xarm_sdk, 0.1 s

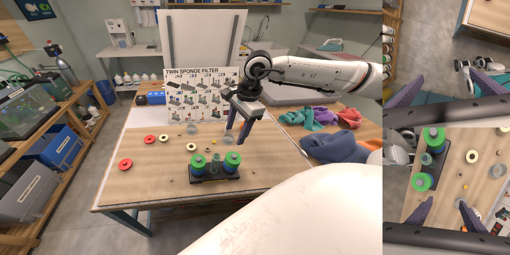R 370 -360 997, -1 1 -100, 98 -21 -1, 74. L 231 335 1129, 0 0 -100, 0 -100 0, 128. Base. Head -29 44. Camera 142 -40 1375, 63 -34 -70, -48 -88 0
right.set_servo_cartesian([369.7, -359.7, 997.4, -179.4, -0.5, 78.0])
right.set_gripper_position(494)
left.set_servo_cartesian([230.9, 334.6, 1129.2, -180.0, 0.0, 0.0])
left.set_gripper_position(850)
base.move(0.0, 0.0, 0.0)
head.move(-28.7, 44.1)

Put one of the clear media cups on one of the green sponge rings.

right.set_servo_cartesian([404.0, -388.5, 975.4, -179.8, 0.2, 83.0])
left.set_servo_cartesian([230.9, 334.9, 1129.1, -180.0, 0.0, 0.0])
